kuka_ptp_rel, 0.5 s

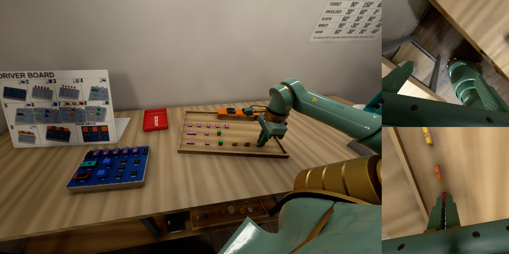R joints 127 115 -107 128 -138 124 -78, 289 -494 35, 0 0 -100, 75 -66 0, 4. L joints 146 64 -107 103 164 -136 91, 451 359 237, 0 0 -100, 0 -100 0, 110. Torso joints 230. Base. Head -38 40. Camera 181 -52 413, 61 -47 -64, -61 -79 0

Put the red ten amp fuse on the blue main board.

R: PTP_REL {A1 -2.14, A2 -1.19, A3 6.40, A4 -0.11, A5 0.88, A6 4.64, A7 -2.17}
R: GRIP(0.0)
